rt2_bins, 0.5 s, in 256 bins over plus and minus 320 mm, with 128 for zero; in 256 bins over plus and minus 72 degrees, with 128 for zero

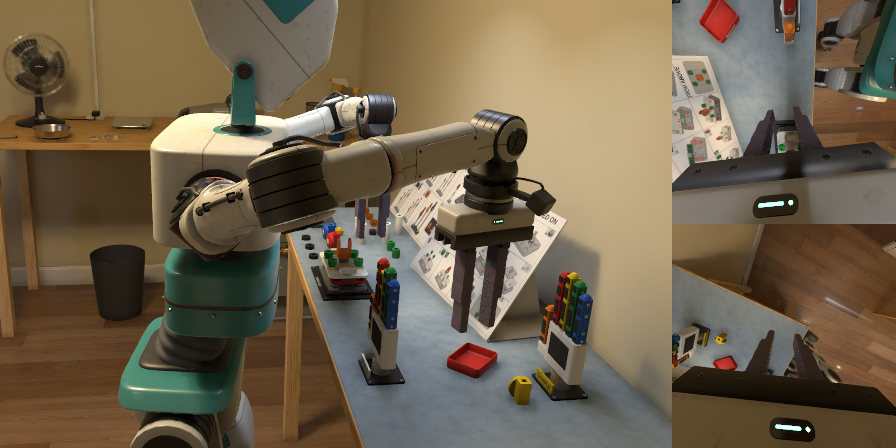R 430 -331 1118, 0 0 -100, -90 -44 0, 36. L 320 197 1056, 1 -1 -100, -96 -26 -1, 36. Base. Camera 210 -1227 1553, 2 95 -32, 100 -1 5

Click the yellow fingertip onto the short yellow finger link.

0 128 128 128 128 128 128 184 123 184 115 128 128 133 184 128 128 128
